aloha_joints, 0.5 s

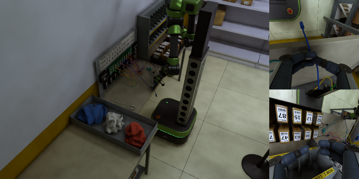R joints 39 -17 143 -1 -108 -138, 299 -322 315, 11 46 -88, -24 87 43, 22, tips 0 -20 130, 12 18 131, -12 19 130. L joints -61 -36 94 -43 -99 -18, 212 263 21, 39 20 -90, 7 97 25, 0, tips 0 4 128, 12 -2 129, -12 -5 130. Torso joints 760. Base. Camera -423 1809 1490, 35 -66 -67, -88 -48 1
[-1.073, -0.626, 1.642, -0.752, -1.734, -0.311, 0.00, 0.000, 0.004, 0.128, 0.012, -0.002, 0.129, -0.012, -0.005, 0.130, 0.676, -0.293, 2.490, -0.014, -1.877, -2.401, 0.17, 0.000, -0.020, 0.130, 0.012, 0.018, 0.131, -0.012, 0.019, 0.130, 0.760, 0.000, 0.000, 0.000]

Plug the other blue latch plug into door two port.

[-0.993, -0.639, 1.698, -0.775, -1.723, -0.412, 0.00, 0.000, -0.004, 0.122, 0.012, 0.003, 0.126, -0.012, 0.002, 0.126, 0.677, -0.293, 2.490, -0.014, -1.877, -2.401, 0.17, 0.000, -0.020, 0.130, 0.012, 0.019, 0.131, -0.012, 0.019, 0.131, 0.760, 0.000, 0.000, 0.000]
